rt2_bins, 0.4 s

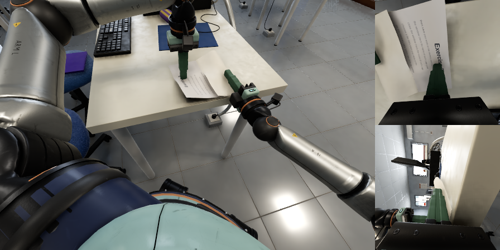R 543 126 756, 69 73 1, 0 1 -100, 0. L 468 257 753, 1 1 -100, -70 72 0, 0. Camera 101 35 1084, 49 27 -83, 49 -87 0

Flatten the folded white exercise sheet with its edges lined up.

0 131 126 132 128 128 128 255 128 128 128 128 128 128 254
